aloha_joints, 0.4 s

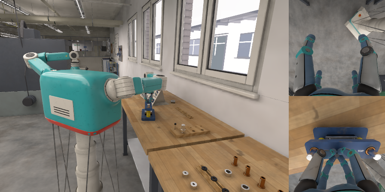R joints 83 30 -69 62 -94 91 63, 564 -131 122, -2 -1 -100, -96 26 2, 8, tips 0 -10 123, 10 0 123, 0 11 123, -11 0 122. L joints 67 109 -45 129 -62 95 -48, 291 402 278, 0 0 -100, 0 -100 0, 126, tips 0 73 123, 73 0 123, 0 -73 123, -73 0 123. Torso joints 498. Base. Camera -612 -766 529, 84 48 -26, 50 -87 1
[1.167, 1.904, -0.781, 2.248, -1.089, 1.656, -0.840, 1.00, 0.000, 0.073, 0.123, 0.073, 0.000, 0.123, 0.000, -0.073, 0.123, -0.073, 0.000, 0.123, 1.452, 0.517, -1.207, 1.081, -1.633, 1.595, 1.105, 0.06, 0.000, -0.010, 0.123, 0.010, 0.000, 0.123, 0.000, 0.011, 0.123, -0.011, 0.000, 0.122, 0.498, 0.000, 0.000, 0.000]

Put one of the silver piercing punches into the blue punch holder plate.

[1.167, 1.905, -0.781, 2.248, -1.089, 1.656, -0.840, 1.00, 0.000, 0.073, 0.123, 0.073, 0.000, 0.123, 0.000, -0.073, 0.123, -0.073, 0.000, 0.123, 1.441, 0.515, -1.212, 1.083, -1.638, 1.585, 1.106, 0.00, 0.000, 0.007, 0.113, -0.013, 0.000, 0.108, 0.000, -0.012, 0.107, 0.012, 0.000, 0.107, 0.498, 0.000, 0.000, 0.000]
